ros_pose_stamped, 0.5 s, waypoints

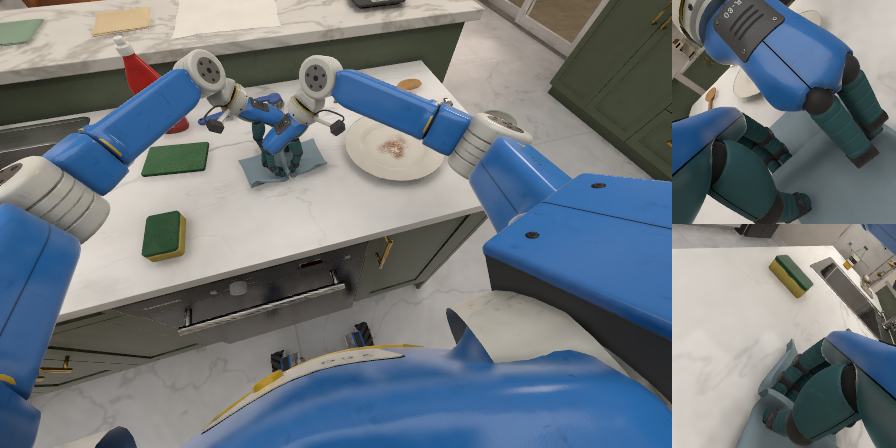R 574 -40 14, 0 1 -100, -4 100 1, 10, tips 16 35 123, 21 60 124, 4 61 124. L 653 -33 16, 0 0 -100, -3 100 0, 30, tips 15 -24 125, 21 -69 126, 4 -69 125. Base. Camera 128 -21 472, 49 -16 -86, -31 -95 0
right_pose: {position: {x: 0.5738, y: -0.0405, z: 0.0143}, orientation: {x: -0.019, y: 1.000, z: 0.004, w: 0.000}}
right_gripper: {position: 0.0105}
right_thumb: {thumb_x: 0.0156, thumb_y: 0.0349, thumb_z: 0.1228}
right_index: {index_x: 0.0207, index_y: 0.0596, index_z: 0.1242}
right_middle: {middle_x: 0.0039, middle_y: 0.0611, middle_z: 0.1243}
left_pose: {position: {x: 0.6527, y: -0.0329, z: 0.0159}, orientation: {x: 0.017, y: -1.000, z: 0.002, w: 0.001}}
left_gripper: {position: 0.0297}
left_thumb: {thumb_x: 0.0155, thumb_y: -0.0245, thumb_z: 0.1247}
left_index: {index_x: 0.0208, index_y: -0.0692, index_z: 0.1257}
left_middle: {middle_x: 0.0040, middle_y: -0.0690, middle_z: 0.1249}
base: {forward: 0.0000, left: 0.0000, turn_left: 0.000}

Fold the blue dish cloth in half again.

right_pose: {position: {x: 0.5745, y: -0.0410, z: 0.0087}, orientation: {x: -0.014, y: 1.000, z: 0.002, w: 0.002}}
right_gripper: {position: 0.0151}
right_thumb: {thumb_x: 0.0155, thumb_y: 0.0318, thumb_z: 0.1237}
right_index: {index_x: 0.0208, index_y: 0.0619, index_z: 0.1249}
right_middle: {middle_x: 0.0039, middle_y: 0.0615, middle_z: 0.1246}
left_pose: {position: {x: 0.6546, y: -0.0336, z: 0.0099}, orientation: {x: 0.019, y: -1.000, z: 0.000, w: 0.001}}
left_gripper: {position: 0.0155}
left_thumb: {thumb_x: 0.0159, thumb_y: -0.0361, thumb_z: 0.1212}
left_index: {index_x: 0.0205, index_y: -0.0616, index_z: 0.1232}
left_middle: {middle_x: 0.0041, middle_y: -0.0645, middle_z: 0.1239}
base: {forward: 0.0000, left: 0.0001, turn_left: 0.000}
